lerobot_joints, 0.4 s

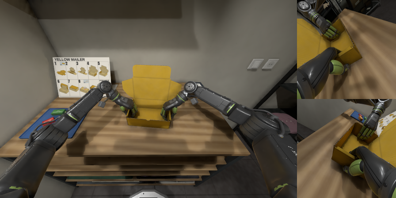R joints 73 35 -76 73 114 -78 -53, 491 -123 20, -23 1 -97, 1 100 1, 6, tips 13 39 123, 20 59 124, 4 60 124, -12 59 121, -28 67 109. L joints 60 31 -50 76 91 -85 -58, 520 124 20, -1 -1 -100, 5 100 -1, 4, tips 15 -50 121, 21 -68 124, 4 -70 124, -13 -70 121, -27 -75 109. Torso joints 343. Base. Head 0 40. Camera 108 0 502, 77 0 -64, 0 -100 0
{"right_j1.pos": 73.4, "right_j2.pos": 35.4, "right_j3.pos": -75.6, "right_j4.pos": 73.3, "right_j5.pos": 113.5, "right_j6.pos": -77.9, "right_j7.pos": -52.9, "right_grip.pos": 6, "right_thumb_x.pos": 12.9, "right_thumb_y.pos": 38.8, "right_thumb_z.pos": 123.4, "right_index_x.pos": 20.5, "right_index_y.pos": 59.2, "right_index_z.pos": 123.6, "right_middle_x.pos": 4.1, "right_middle_y.pos": 60.0, "right_middle_z.pos": 123.7, "right_ring_x.pos": -12.2, "right_ring_y.pos": 58.7, "right_ring_z.pos": 121.0, "right_little_x.pos": -27.6, "right_little_y.pos": 67.2, "right_little_z.pos": 108.8, "left_j1.pos": 60.1, "left_j2.pos": 30.7, "left_j3.pos": -50.1, "left_j4.pos": 76.3, "left_j5.pos": 91.2, "left_j6.pos": -85.0, "left_j7.pos": -57.7, "left_grip.pos": 4, "left_thumb_x.pos": 15.1, "left_thumb_y.pos": -49.6, "left_thumb_z.pos": 121.0, "left_index_x.pos": 20.7, "left_index_y.pos": -67.6, "left_index_z.pos": 124.2, "left_middle_x.pos": 4.3, "left_middle_y.pos": -69.8, "left_middle_z.pos": 123.8, "left_ring_x.pos": -12.7, "left_ring_y.pos": -69.8, "left_ring_z.pos": 121.2, "left_little_x.pos": -27.3, "left_little_y.pos": -74.6, "left_little_z.pos": 109.5, "t1.pos": 343.2, "forward.pos": 0.0, "left.pos": 0.0, "turn_left.pos": 0.0, "pan.pos": -0.1, "tilt.pos": 39.9}

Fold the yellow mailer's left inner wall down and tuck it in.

{"right_j1.pos": 73.2, "right_j2.pos": 34.7, "right_j3.pos": -75.7, "right_j4.pos": 72.4, "right_j5.pos": 113.7, "right_j6.pos": -77.9, "right_j7.pos": -53.3, "right_grip.pos": 0, "right_thumb_x.pos": 13.7, "right_thumb_y.pos": 53.5, "right_thumb_z.pos": 118.1, "right_index_x.pos": 21.0, "right_index_y.pos": 52.8, "right_index_z.pos": 120.9, "right_middle_x.pos": 4.1, "right_middle_y.pos": 60.2, "right_middle_z.pos": 123.4, "right_ring_x.pos": -12.4, "right_ring_y.pos": 60.3, "right_ring_z.pos": 121.7, "right_little_x.pos": -27.6, "right_little_y.pos": 67.2, "right_little_z.pos": 108.8, "left_j1.pos": 60.7, "left_j2.pos": 26.6, "left_j3.pos": -48.6, "left_j4.pos": 63.3, "left_j5.pos": 97.9, "left_j6.pos": -90.2, "left_j7.pos": -62.2, "left_grip.pos": 0, "left_thumb_x.pos": 17.3, "left_thumb_y.pos": -70.0, "left_thumb_z.pos": 110.3, "left_index_x.pos": 20.9, "left_index_y.pos": -61.4, "left_index_z.pos": 122.6, "left_middle_x.pos": 4.3, "left_middle_y.pos": -69.5, "left_middle_z.pos": 123.4, "left_ring_x.pos": -12.1, "left_ring_y.pos": -68.9, "left_ring_z.pos": 121.0, "left_little_x.pos": -27.3, "left_little_y.pos": -74.4, "left_little_z.pos": 109.5, "t1.pos": 342.9, "forward.pos": 0.2, "left.pos": -0.1, "turn_left.pos": 0.0, "pan.pos": 0.0, "tilt.pos": 40.0}
